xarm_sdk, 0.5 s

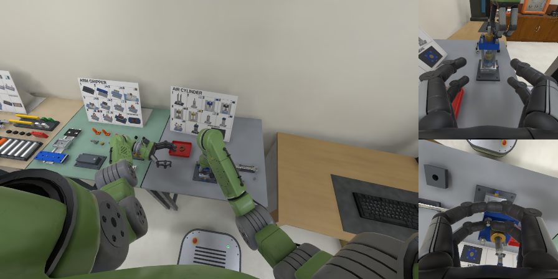R 419 54 149, 0 0 -100, -25 97 0, 0, tips 18 -7 130, 18 4 130, -18 11 130, -18 -12 131. L 461 259 159, 0 -97 -26, -100 0 0, 72, tips 18 44 147, 18 -44 147, -18 -43 147, -18 44 146. Base. Camera 107 13 839, 58 8 -81, 14 -99 0
right.set_servo_cartesian([418.5, 54.1, 149.0, -180.0, 0.1, -165.2])
right.set_gripper_position(0)
right.move_thumb(18.4, -7.3, 129.7)
right.move_index(18.4, 4.2, 129.6)
right.move_middle(-18.4, 11.4, 130.3)
right.move_ring(-18.4, -12.2, 130.6)
left.set_servo_cartesian([461.4, 258.6, 159.4, 179.9, -75.2, -89.9])
left.set_gripper_position(487)
left.move_thumb(18.4, 44.0, 146.6)
left.move_index(18.4, -44.2, 146.7)
left.move_middle(-18.4, -43.4, 146.9)
left.move_ring(-18.4, 44.3, 146.4)
base.move(0.0, 0.0, 0.0)

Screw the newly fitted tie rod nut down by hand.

right.set_servo_cartesian([416.7, 54.2, 148.4, -180.0, 0.0, -164.8])
right.set_gripper_position(96)
right.move_thumb(18.4, -15.3, 130.7)
right.move_index(18.4, 15.2, 130.6)
right.move_middle(-18.4, 15.5, 130.6)
right.move_ring(-18.4, -16.4, 130.4)
left.set_servo_cartesian([461.0, 258.8, 159.6, 180.0, -75.2, -90.0])
left.set_gripper_position(485)
left.move_thumb(18.4, 43.9, 146.6)
left.move_index(18.4, -44.3, 146.7)
left.move_middle(-18.4, -43.7, 146.9)
left.move_ring(-18.4, 43.9, 147.2)
base.move(-0.1, 0.1, 0.0)
